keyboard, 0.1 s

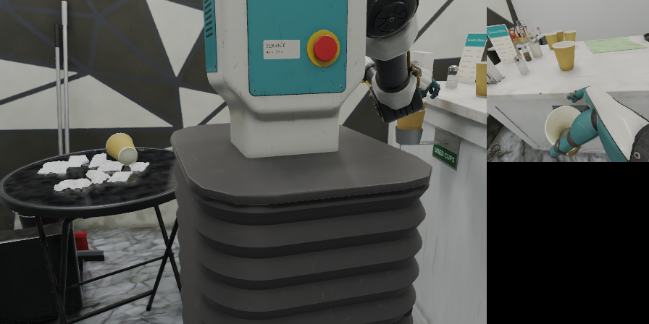R 541 195 1388, 15 74 65, 98 -1 -21, 96, tips 15 -11 123, 24 103 125, 6 105 126, -10 40 66, -21 39 59. Base. Camera 1119, 0 29 96, 100 1 0

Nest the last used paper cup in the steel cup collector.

> r8
